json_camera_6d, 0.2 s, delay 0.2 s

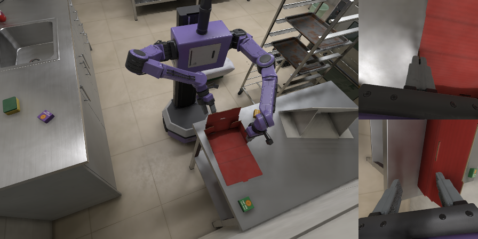R 180 -38 1083, 36 82 45, 54 21 -81, 65. L 399 110 1060, -4 52 86, -96 22 -18, 2. Base. Camera 1802, 3 -52 -85
{"right": {"position": [0.180, -0.038, 1.083], "rotation": [0.762, -0.533, 0.369, 0.541, 0.209, -0.815], "gripper": 0.065}, "left": {"position": [0.399, 0.110, 1.060], "rotation": [0.283, 0.827, -0.486, -0.958, 0.223, -0.180], "gripper": 0.002}, "base": [0.000, 0.000, 0.000]}

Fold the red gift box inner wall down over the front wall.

{"right": {"position": [0.158, 0.015, 1.049], "rotation": [0.345, -0.799, 0.492, 0.792, -0.033, -0.609], "gripper": 0.089}, "left": {"position": [0.400, 0.111, 1.061], "rotation": [0.269, 0.829, -0.491, -0.962, 0.212, -0.170], "gripper": 0.000}, "base": [0.000, 0.000, 0.000]}
